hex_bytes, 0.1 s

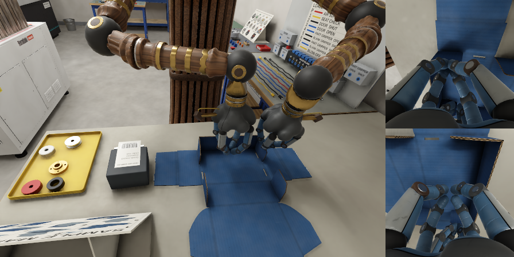R 154 457 447, 8 100 -5, 63 -1 77, 14, tips 0 -17 179, 16 0 179, 0 17 179, -17 0 179. L 298 464 482, -2 97 22, 78 16 -61, 0, tips 0 6 178, 10 -3 180, 0 -11 180, -9 -1 179. Base. Camera 549, 4 64 76, 100 -6 0

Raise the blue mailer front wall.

8698647A98197BE7FEF9A8008108027EF8008038007F380680D800806800800800800800800FFF800800800800800800800800800800800800800800800
